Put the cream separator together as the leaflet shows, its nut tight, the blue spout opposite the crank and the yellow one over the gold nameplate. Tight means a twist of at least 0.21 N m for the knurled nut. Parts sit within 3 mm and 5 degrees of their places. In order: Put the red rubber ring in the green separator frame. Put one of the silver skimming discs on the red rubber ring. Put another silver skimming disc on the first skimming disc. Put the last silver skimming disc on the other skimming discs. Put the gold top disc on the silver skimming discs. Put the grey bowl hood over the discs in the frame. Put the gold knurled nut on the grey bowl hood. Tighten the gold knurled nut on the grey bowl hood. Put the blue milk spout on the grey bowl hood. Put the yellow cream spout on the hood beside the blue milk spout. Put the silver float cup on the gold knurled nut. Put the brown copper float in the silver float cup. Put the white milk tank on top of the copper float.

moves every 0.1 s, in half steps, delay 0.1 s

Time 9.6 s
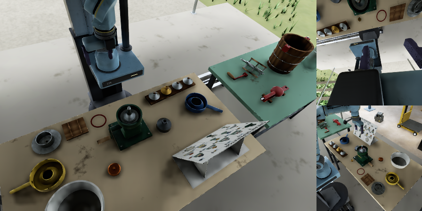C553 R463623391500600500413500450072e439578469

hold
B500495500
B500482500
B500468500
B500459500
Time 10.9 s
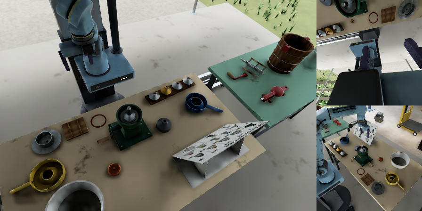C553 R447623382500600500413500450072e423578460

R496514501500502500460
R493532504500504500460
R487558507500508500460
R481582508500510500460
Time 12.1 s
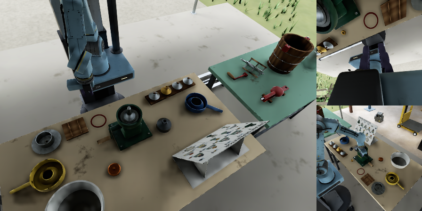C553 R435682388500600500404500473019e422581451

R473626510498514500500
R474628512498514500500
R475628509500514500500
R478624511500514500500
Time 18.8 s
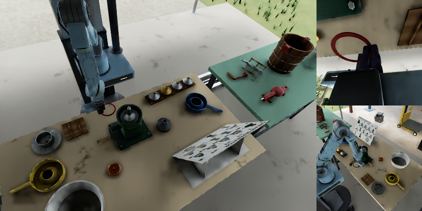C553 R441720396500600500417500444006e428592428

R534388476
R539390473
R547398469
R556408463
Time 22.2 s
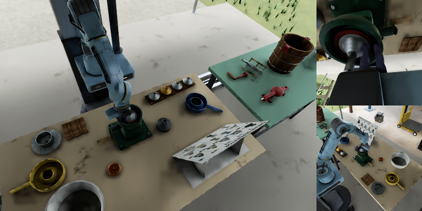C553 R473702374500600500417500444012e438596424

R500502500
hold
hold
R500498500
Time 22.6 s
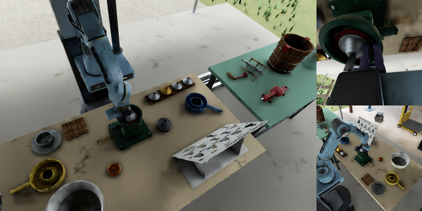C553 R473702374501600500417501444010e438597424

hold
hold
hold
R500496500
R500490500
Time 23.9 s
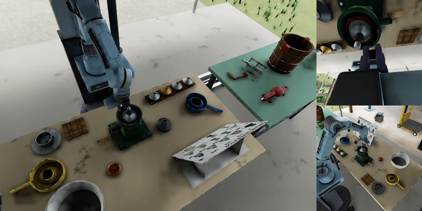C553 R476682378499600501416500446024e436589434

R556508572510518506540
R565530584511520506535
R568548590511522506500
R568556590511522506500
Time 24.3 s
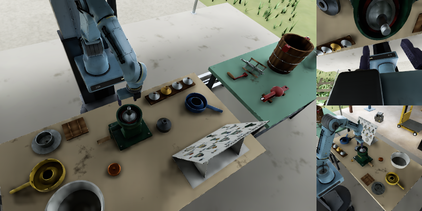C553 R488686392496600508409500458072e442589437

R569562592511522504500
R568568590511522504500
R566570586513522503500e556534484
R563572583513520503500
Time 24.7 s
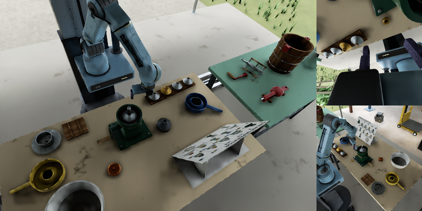C553 R505702414495598519403500475072e457596435

R560574579511520502500
R562576581511520502500
R556574570510518500500
R548568559508514500500
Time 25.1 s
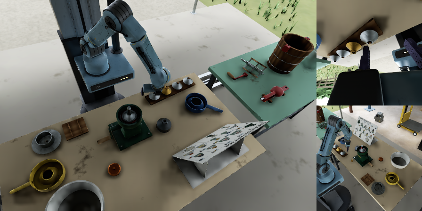C553 R518718431497596527401500490072e471606433

R534556546506510499500
R522542528504506499500
R509526512502504500500
R503514503
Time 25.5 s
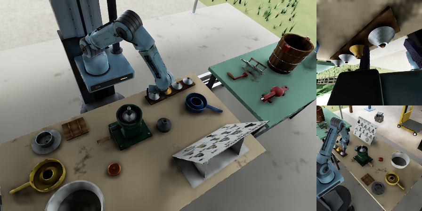C553 R524728438498595531400499496072e479613432

R500504500
R500502500
hold
hold
hold
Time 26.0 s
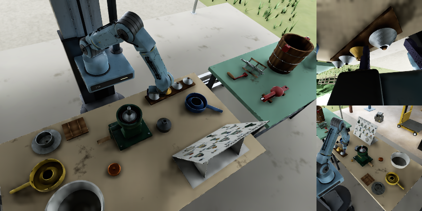C553 R524729438499595530400500496072e479613432

R500502500
R500506500
R502508500
R502510500
R502518500
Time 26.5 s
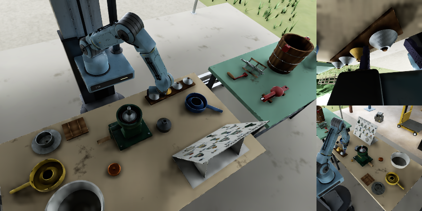C553 R524731438498595530400500496072e480614431

R502528502
R500528502
R500524502
R500520500
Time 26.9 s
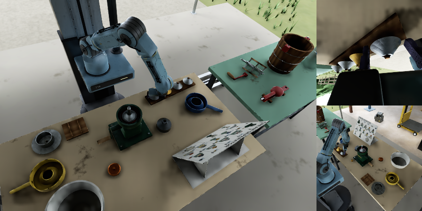C553 R524736438499595531400500496072e483618430

R500516502
R499508504
R499504506
R499502506
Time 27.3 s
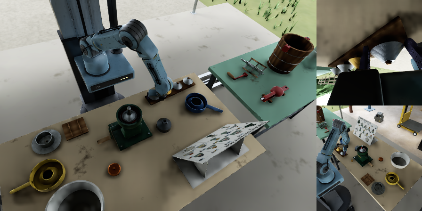C553 R524739439499595530400500496072e484620429

R499500506
hold
hold
R500500500502500500486
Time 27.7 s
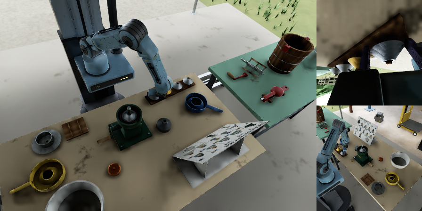C553 R524739440499595530400500496072e484619430

hold
R500500500500500500500
hold
hold
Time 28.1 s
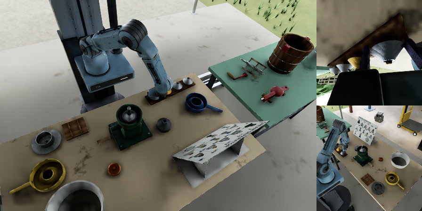C553 R524738440499595531400500496070e484620429

hold
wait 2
R500494500
R500486500
R500472500
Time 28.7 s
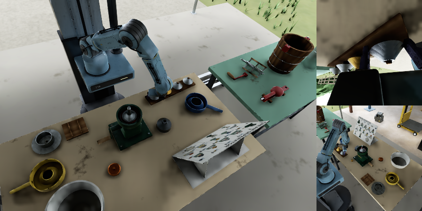C553 R524738440499595531400500496070e483618430

R500460500
R500444498500498500500
R495432495500494500500
R484426485500480500500
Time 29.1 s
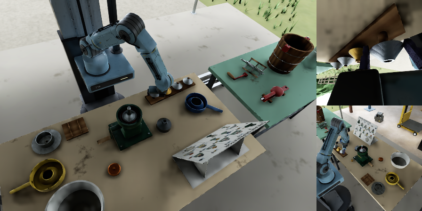C553 R524728439498595531400500495070e478611434

R472426473500464500500
R458424456500444500500
R444418440500426502500
R436420430500414502500
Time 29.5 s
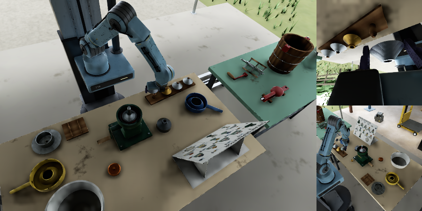C553 R516711432489595528407500462070e467602434

R433426425500408500500
R430430423500406500500
R433434425500406502500e443470502
R432436423500406502500
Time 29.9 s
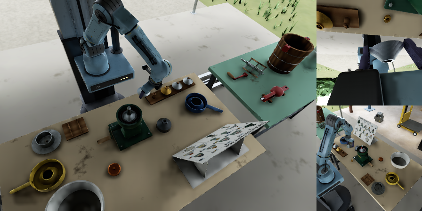C553 R501695417474595515451500413070e455595435

R431442419498406500500
R436452422498408500500
R438462423500408500500
R444480432500418502500
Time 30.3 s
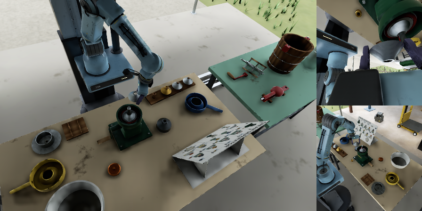C553 R487683400470595494520500402070e443589439

R453496445500432500500
R469514462500452500500
R478528474498470500500
R491538488498486500500
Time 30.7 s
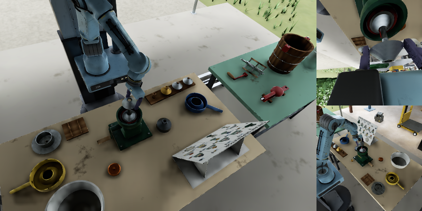C553 R478683389475595482561501421070e437588438

R499536496
R502526500
R502514502
hold
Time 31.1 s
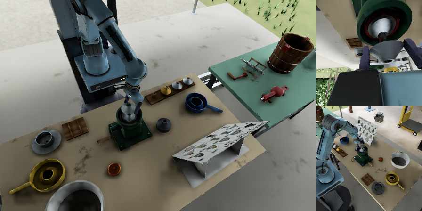C553 R477690388476595480564500423070e439590435

R500500500
hold
hold
R500500500
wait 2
R500502500
hold
R500502500
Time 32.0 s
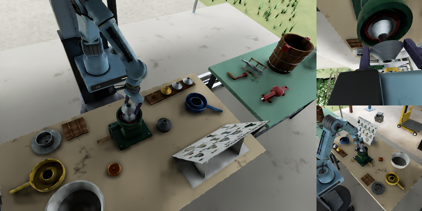C553 R477691388476595480564500423070e439590435

R500504500
R500514500
R500522500
R500528500
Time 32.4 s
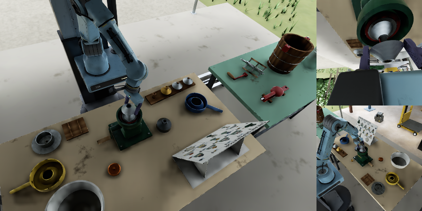C553 R477693388476595480564500423070e440591433

R500530500
R500528500
R500526500
R500522500
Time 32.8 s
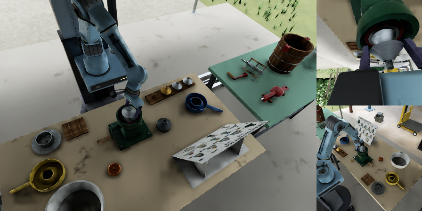C553 R477698388476595480564500423070e441593431

R498518500
R498512500
R500506500500500500514
R500502500
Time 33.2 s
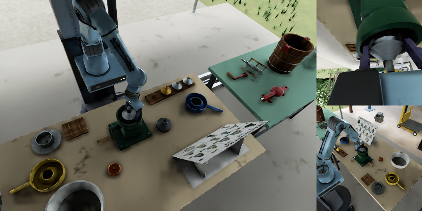C553 R477702388476595480564500423070e443594429

hold
hold
hold
R503500503
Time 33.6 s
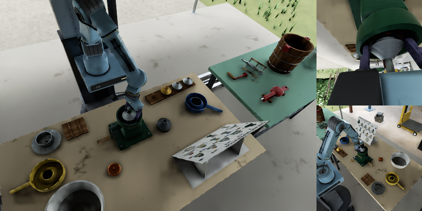C553 R477702388476595480564500423072e443594428

R506500507
R505500505
hold
hold
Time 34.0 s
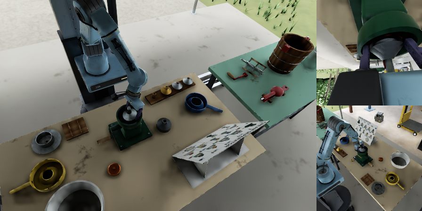C553 R478702389476595480564500423072e443594429

hold
hold
R500496500
R500492500
R500490500
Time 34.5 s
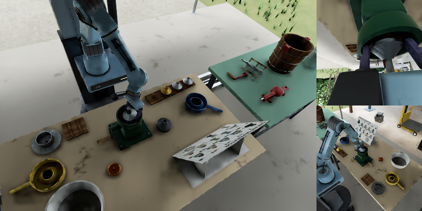C553 R478702389476595480564500423072e443594429

R500490500
hold
hold
hold
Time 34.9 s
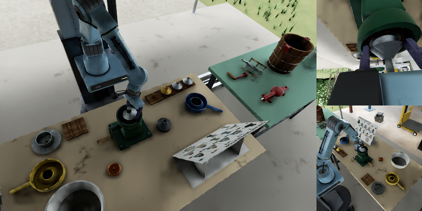C553 R478700389476595480564500423072e442593430

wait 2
R500504500
R500506500
R502506502
R503504503
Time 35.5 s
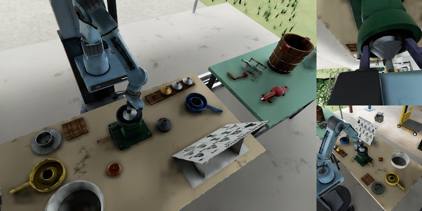C553 R478701389476595480564500423072e443594429

R505502503
R505502503
R503500503
hold
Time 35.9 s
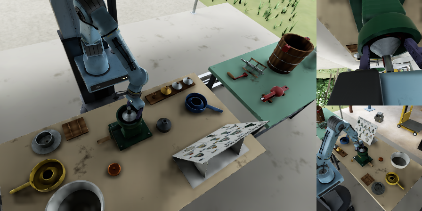C553 R479702390476595480564500423072e444594429

hold
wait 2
R500496500
R500490500
R500478500
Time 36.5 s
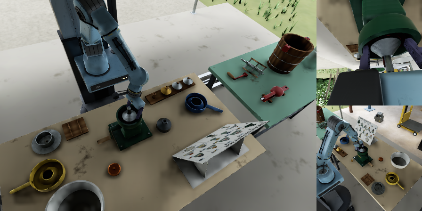C553 R479701390476595480564500423072e443594430

R500466500
R500452500
R502442500
R502438500
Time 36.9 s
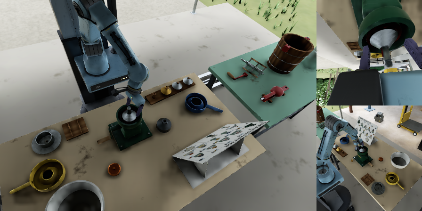C553 R479693390476595480564500423072e440590435

R503442505
R514452519
R528470535e500492518
R547492555
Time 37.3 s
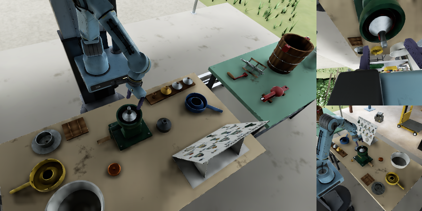C553 R481681393476595480564500423072e438586441

R558510571
R568522588
R571532591
R570536589
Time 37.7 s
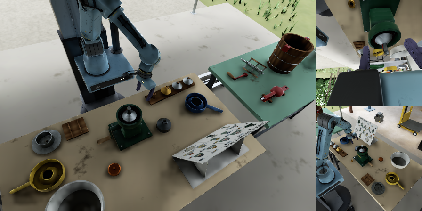C553 R495684409476595480564500423072e447588443

R572538589
R573540591
R573544591
R573546591
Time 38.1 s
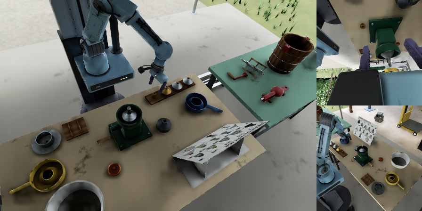C553 R511692428476595480564500423072e462594443

R572548589
R570548585e578548510
R570552587
R569554583
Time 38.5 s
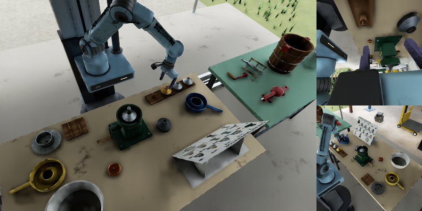C553 R527703447476595480564500423072e479604446

R570558585
R567560584
R567560584
R559558573
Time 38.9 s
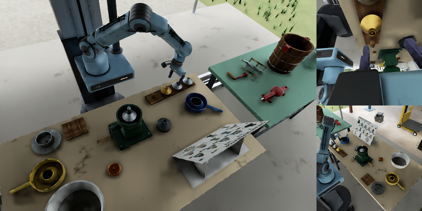C553 R542715465476595480564500423072e497618455

R547554557
R534546542
R522536528
R508522510
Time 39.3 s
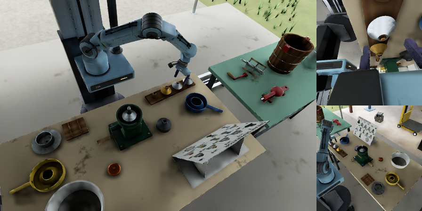C553 R552726477475595480564500423072e506629461

R503512503
R500506500
hold
hold
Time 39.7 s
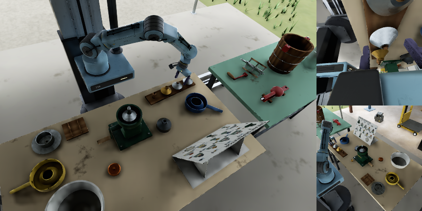C553 R552729477476595480564500423072e506630461

hold
hold
R502506500
R502514500
R502524500
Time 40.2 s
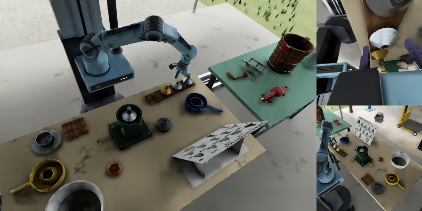C553 R553730477476595480564500423072e507630461

R500528500
R500530500e509520492
R500526500
R500520498
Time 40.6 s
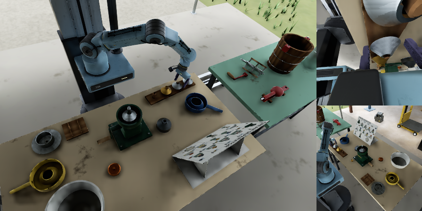C553 R553736477476595480564500423072e509635460

R498514498
R495508497
R495504495
R495502495
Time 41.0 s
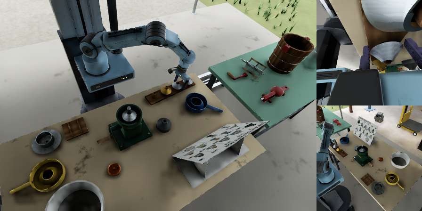C553 R552738477476595480564500423072e509636460

hold
hold
R500500500500500500486
hold
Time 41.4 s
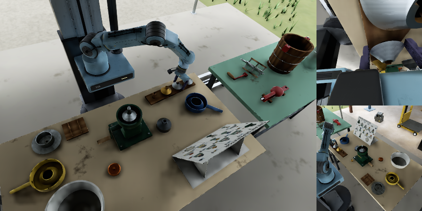C553 R551739476476595480564500423071e509636460

hold
hold
hold
hold
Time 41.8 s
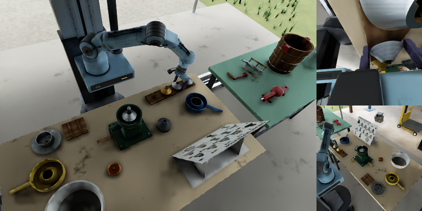C553 R551739476476595480564500423069e509636460

R498494500
R498486500
R500472500
R500458500
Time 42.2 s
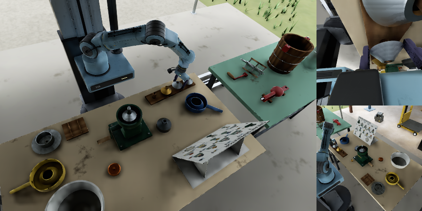C553 R551736476476595480564500423069e509635459

R500444498
R496436493500502500500
R488436480500512500500
R475436462500522500500
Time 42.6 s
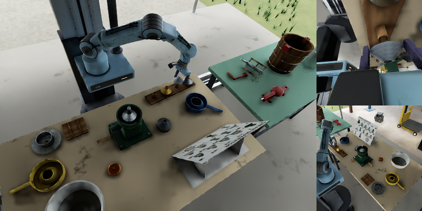C553 R550722474476595481561500421069e503624459

R465438442500534500500
R455440426500542500500
R447444415500548500500e437452444
R441446408500552502500
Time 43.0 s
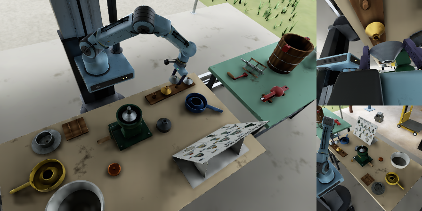C553 R540709459472595489534499406069e490613449

R441450408500554502500
R441450406500556500500
R440452404500554500500
R440456404500554502500
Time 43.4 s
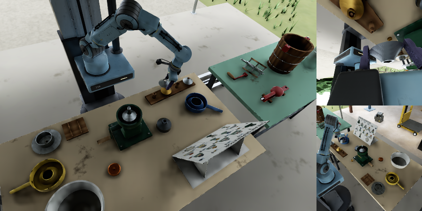C553 R527698439470595502494500400069e475604440

R440458402500556502500
R443460406500554500500
R442460404500556500500
R442460404500556500500
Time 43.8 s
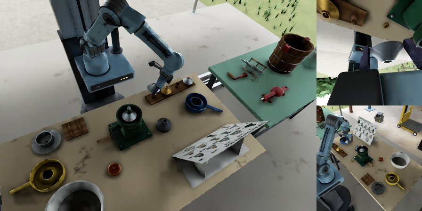C553 R513689418473595515453500412069e462598435

R444462404500554500500
R442464400500556500500
R444472402500556500500e458502466
R444478400500556500500
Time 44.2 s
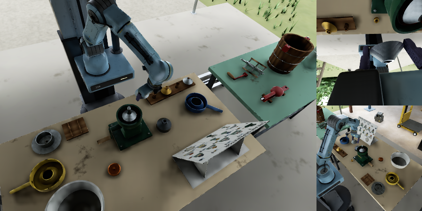C553 R502682400480595523424500435069e454597431

R448492409500552500500
R455508426500542502500
R470524447500528500500
R483534467500518500500
